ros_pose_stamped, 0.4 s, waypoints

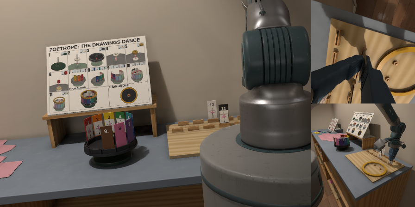R 687 -120 813, 0 0 -100, -100 0 0, 2. Base. Camera -696 223 1213, 97 4 -23, 1 -99 -11
pose: {position: {x: 0.6871, y: -0.1204, z: 0.8127}, orientation: {x: -0.709, y: 0.705, z: 0.002, w: 0.001}}
gripper: {position: 0.0017}
base: {forward: 0.0000, left: 0.0000, turn_left: 0.000}

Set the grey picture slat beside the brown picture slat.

pose: {position: {x: 0.6844, y: -0.1143, z: 0.9189}, orientation: {x: -0.696, y: 0.718, z: 0.003, w: 0.000}}
gripper: {position: 0.0000}
base: {forward: 0.0001, left: 0.0001, turn_left: 0.000}
